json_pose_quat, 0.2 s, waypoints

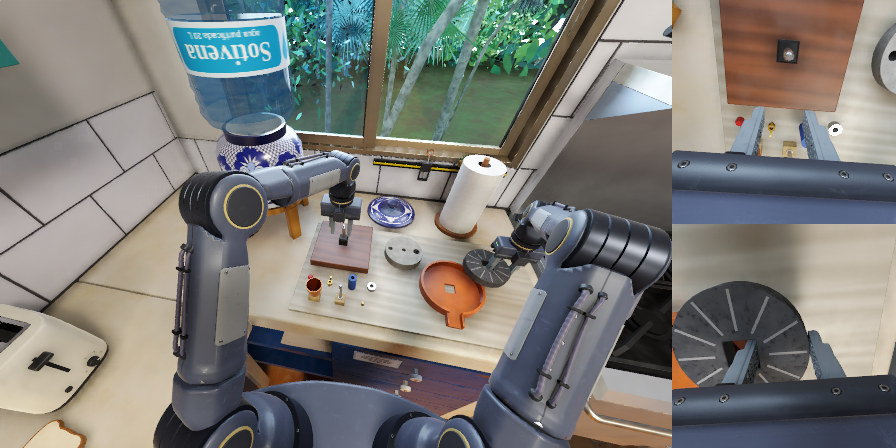R 533 -453 76, 0 0 -100, -9 -100 0, 49. L 556 50 167, 0 0 -100, -8 -100 0, 40. Base. Camera 56 8 695, 70 8 -71, 12 -99 0
{"right": {"position": [0.533, -0.453, 0.076], "rotation": [0.002, -0.999, 0.046, -0.001], "gripper": 0.049}, "left": {"position": [0.556, 0.050, 0.167], "rotation": [0.001, 0.999, -0.038, 0.001], "gripper": 0.040}, "base": [0.000, 0.000, 0.000]}

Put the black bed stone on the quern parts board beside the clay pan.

{"right": {"position": [0.544, -0.473, 0.078], "rotation": [0.005, -0.999, 0.047, -0.002], "gripper": 0.039}, "left": {"position": [0.556, 0.051, 0.167]}}
